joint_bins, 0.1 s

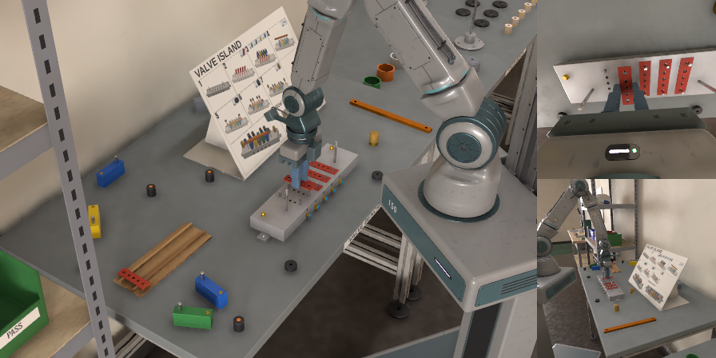R joints 47 35 -5 131 13 14 -9, 289 -289 70, 1 0 -100, -82 -57 0, 21. Torso joints 601. Base. Camera 859 969 1148, -29 -73 -62, -93 36 0

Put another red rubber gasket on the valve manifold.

129 130 129 128 128 127 127 0 128 128 128 128
